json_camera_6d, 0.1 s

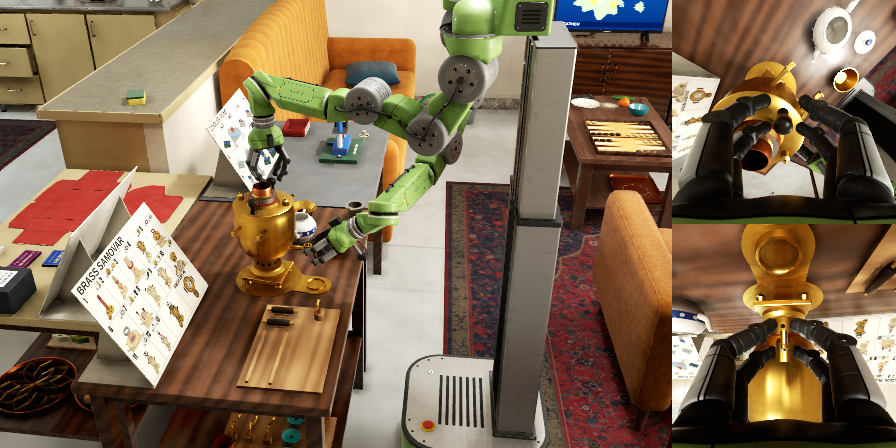R -65 79 1903, -75 43 51, -30 47 -83, 13, tips 19 -14 147, 18 14 147, -18 16 147, -18 -15 146. L -186 -135 1922, 4 88 48, 91 -23 34, 30, tips 18 23 147, 18 -22 147, -18 -23 147, -18 23 147. Base. Camera 1111, -2 -87 -49
{"right": {"position": [-0.065, 0.079, 1.903], "rotation": [0.595, 0.773, 0.221, -0.301, 0.469, -0.830], "gripper": 0.013, "thumb": [0.019, -0.014, 0.147], "index": [0.018, 0.014, 0.147], "middle": [-0.018, 0.016, 0.147], "ring": [-0.018, -0.015, 0.146]}, "left": {"position": [-0.186, -0.135, 1.922], "rotation": [-0.409, -0.424, 0.808, 0.911, -0.231, 0.341], "gripper": 0.030, "thumb": [0.018, 0.023, 0.147], "index": [0.018, -0.022, 0.147], "middle": [-0.018, -0.023, 0.147], "ring": [-0.018, 0.023, 0.147]}, "base": [0.000, 0.000, 0.000]}

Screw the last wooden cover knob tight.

{"right": {"position": [-0.063, 0.078, 1.902], "rotation": [0.593, 0.774, 0.222, -0.301, 0.469, -0.830], "gripper": 0.013, "thumb": [0.019, -0.014, 0.147], "index": [0.018, 0.015, 0.147], "middle": [-0.018, -0.020, 0.126], "ring": [-0.018, 0.020, 0.126]}, "left": {"position": [-0.191, -0.129, 1.920], "rotation": [-0.761, -0.274, 0.588, 0.646, -0.392, 0.655], "gripper": 0.026, "thumb": [0.018, 0.020, 0.147], "index": [0.018, -0.019, 0.147], "middle": [-0.018, -0.020, 0.147], "ring": [-0.018, 0.020, 0.147]}, "base": [0.000, 0.000, 0.000]}
